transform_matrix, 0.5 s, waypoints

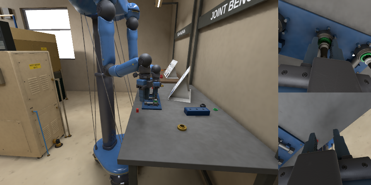R 364 -318 148, 0 0 -100, -34 -94 0, 38. L 359 25 55, 0 0 -100, 42 -91 0, 29. Base. Camera 568 -1009 424, -31 90 -31, 95 33 0
right matrix: 0.939 -0.345 -0.001 0.364 -0.345 -0.939 -0.001 -0.318 -0.001 0.001 -1.000 0.148; gripper: 0.038
left matrix: 0.907 0.421 0.000 0.359 0.421 -0.907 0.001 0.025 0.001 -0.001 -1.000 0.055; gripper: 0.029
base: 0.000 0.000 0.000

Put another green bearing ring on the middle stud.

right matrix: 0.939 -0.345 -0.002 0.364 -0.345 -0.939 -0.001 -0.318 -0.001 0.001 -1.000 0.148
left gripper: 0.042
